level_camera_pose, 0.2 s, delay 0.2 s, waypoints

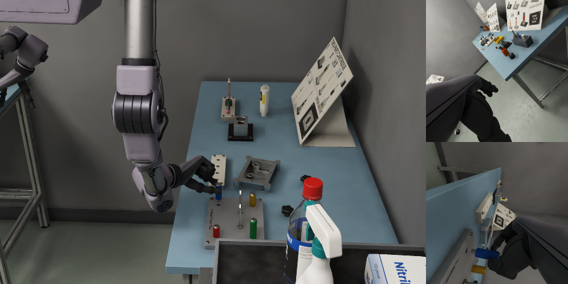R 7 819 1248, 87 50 -2, 11 -16 98, 6, tips 15 30 124, 21 57 126, 5 45 63, -12 43 55, -28 40 51. L -668 742 1630, 2 100 -10, 99 -3 -14, 96, tips 15 12 123, 26 -105 124, 5 -106 125, -16 -106 122, -40 -102 103. Base. Camera 898, 0 48 88, 100 0 0
R502705562587550498511484598006t500500500i500500500m500500500r500500500l500500500 L333685657502600490599497486096t500500500i500500500m500500500r500500500l500500500 B500500500

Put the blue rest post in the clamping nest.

R502707562587550498511484598000t502508498i499491497m500499501r500499500 L333685658
